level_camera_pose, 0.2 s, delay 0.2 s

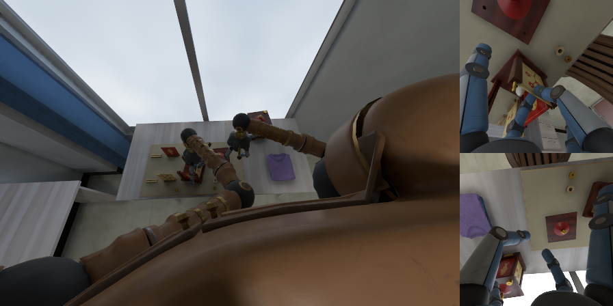R 51 837 420, 0 100 0, -67 0 74, 42, tips 0 -31 179, 142 0 161, 0 31 179, -146 0 158. L -210 936 359, -1 98 -20, 99 -2 -15, 0, tips 0 7 179, 121 0 175, 0 -10 179, -121 0 175. Camera 1847, 0 90 44, 100 0 0
R513709355500600500433500574042t500500500i500500500m500500500r500500500 L447734340499598480599498485000t500500500i500500500m500500500r500500500

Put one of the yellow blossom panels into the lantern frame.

Ri504500496m500499500 L447735339t500486492m500522485
